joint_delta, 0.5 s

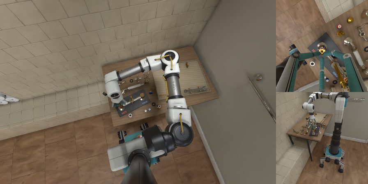R joints 93 21 -102 112 -93 79 -28, 362 33 894, 0 0 -100, 49 -87 0, 12, tips 0 -13 199, 11 6 199, -11 6 199. Torso joints 366. Base. Camera 56 -22 1865, 34 -11 -93, -30 -95 0

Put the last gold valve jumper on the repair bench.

R489499492497486492501501t500501500i500500500m500500500 B500500500
